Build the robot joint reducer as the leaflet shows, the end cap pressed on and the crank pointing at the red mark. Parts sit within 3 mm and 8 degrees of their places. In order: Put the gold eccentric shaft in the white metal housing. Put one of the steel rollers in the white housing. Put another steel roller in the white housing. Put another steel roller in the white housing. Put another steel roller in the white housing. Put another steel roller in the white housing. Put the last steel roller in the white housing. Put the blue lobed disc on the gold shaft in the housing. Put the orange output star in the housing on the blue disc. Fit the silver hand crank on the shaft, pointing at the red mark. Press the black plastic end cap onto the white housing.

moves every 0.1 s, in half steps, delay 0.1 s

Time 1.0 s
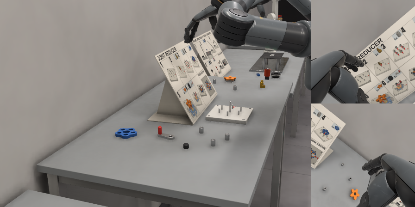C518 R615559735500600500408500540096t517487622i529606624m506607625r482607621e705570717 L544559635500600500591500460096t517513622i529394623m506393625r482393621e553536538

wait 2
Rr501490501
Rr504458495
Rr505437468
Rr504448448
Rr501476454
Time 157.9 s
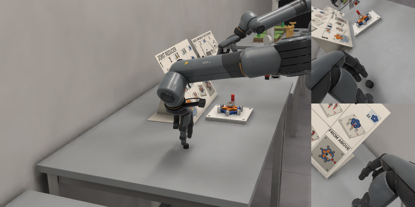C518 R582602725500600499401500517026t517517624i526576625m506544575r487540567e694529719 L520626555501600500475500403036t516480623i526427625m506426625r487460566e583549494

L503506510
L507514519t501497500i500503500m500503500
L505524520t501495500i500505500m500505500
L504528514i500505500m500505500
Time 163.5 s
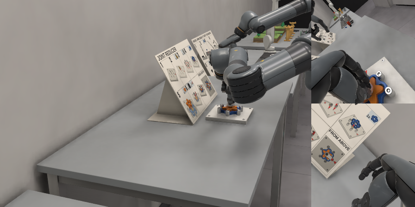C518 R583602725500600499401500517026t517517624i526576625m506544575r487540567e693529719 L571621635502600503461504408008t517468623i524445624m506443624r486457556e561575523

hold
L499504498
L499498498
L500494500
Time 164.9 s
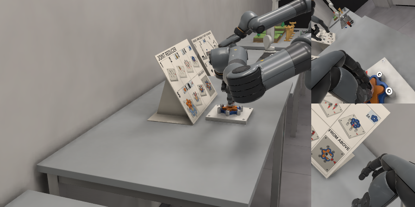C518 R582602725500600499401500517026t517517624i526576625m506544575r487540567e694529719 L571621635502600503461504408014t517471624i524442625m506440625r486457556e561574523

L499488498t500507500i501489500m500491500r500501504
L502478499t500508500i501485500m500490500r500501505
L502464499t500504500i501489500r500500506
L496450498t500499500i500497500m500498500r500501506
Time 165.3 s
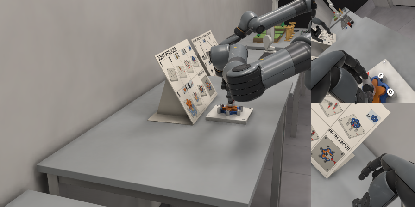C518 R582602725500600499401500517026t517517624i526576625m506544575r487540567e693529719 L571617635503600503461504408031t517478623i526430624m506431625r487458560e560573523

L482442490t500503500i500496500m500495500
L470438481t500510500i501491500m500490500r500501504
L462442476t500513500i501488500m500487500
L460454475m500491500
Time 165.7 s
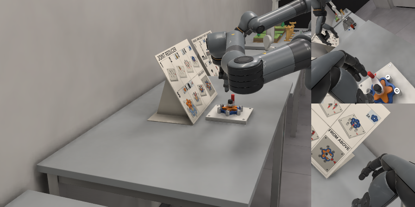C518 R582602725500600499401500517026t517517624i526576625m506544575r487540567e693529719 L567604632502600503461504408044t517483623i526422624m506423625r487459566e560567521

L464466479
L471474482
L477482488
L486488492
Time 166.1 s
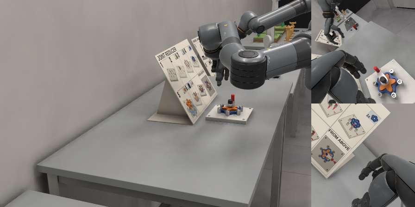C518 R582602725500600499401500517026t517517624i526576625m506544575r487540567e693529719 L559597628502600503461504408057t517490623i527416624m506416625r487459567e561563518

hold
L497498499
hold
hold
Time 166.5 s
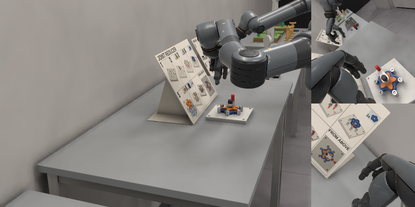C518 R582602725500600499401500517026t517517624i526576625m506544575r487540567e693529719 L558596627503600503461504408057t517490623i527416624m506416625r487459567e561562518

hold
hold
hold
hold
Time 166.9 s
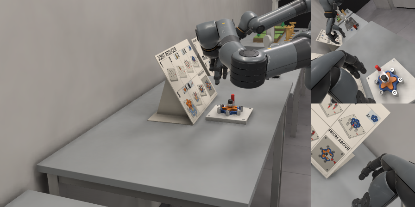C518 R582602725500600499401500517026t517517624i526576625m506544575r487540567e693529719 L558596627503600503461504408057t517490623i527416624m506416625r487459567e561562518

hold
hold
hold
hold
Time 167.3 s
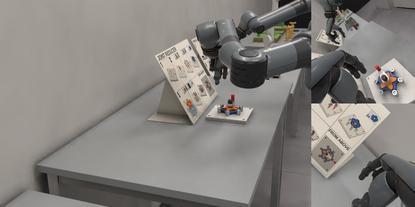C518 R582602725500600499401500517026t517517624i526576625m506544575r487540567e693529719 L558596627503600503461504408057t517490623i527416624m506416625r487459567e561562518

done
